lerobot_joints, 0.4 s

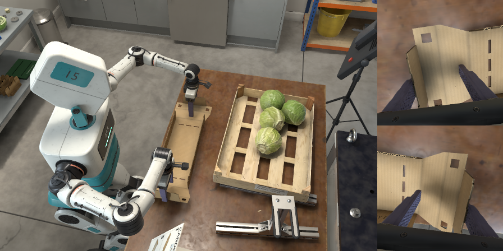R joints 105 29 -106 113 -81 78 -91, 383 -94 823, -1 -2 -100, -13 -99 2, 84. L joints 69 71 -73 92 86 -88 14, 449 429 774, -1 -4 -100, -12 -99 4, 82. Torso joints 255. Base. Camera 587 -807 2170, -8 62 -78, 100 9 -4
{"right_j1.pos": 105.0, "right_j2.pos": 29.0, "right_j3.pos": -106.4, "right_j4.pos": 113.3, "right_j5.pos": -80.8, "right_j6.pos": 78.1, "right_j7.pos": -91.0, "right_grip.pos": 65, "left_j1.pos": 69.5, "left_j2.pos": 70.9, "left_j3.pos": -72.5, "left_j4.pos": 92.5, "left_j5.pos": 85.7, "left_j6.pos": -88.0, "left_j7.pos": 13.6, "left_grip.pos": 64, "t1.pos": 254.9, "forward.pos": 0.0, "left.pos": 0.0, "turn_left.pos": 0.0}

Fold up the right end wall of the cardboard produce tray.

{"right_j1.pos": 106.9, "right_j2.pos": 22.7, "right_j3.pos": -102.1, "right_j4.pos": 107.9, "right_j5.pos": -76.4, "right_j6.pos": 80.3, "right_j7.pos": -90.0, "right_grip.pos": 64, "left_j1.pos": 69.2, "left_j2.pos": 70.7, "left_j3.pos": -72.5, "left_j4.pos": 92.0, "left_j5.pos": 86.5, "left_j6.pos": -87.6, "left_j7.pos": 13.1, "left_grip.pos": 64, "t1.pos": 254.5, "forward.pos": 0.1, "left.pos": 0.1, "turn_left.pos": 0.0}
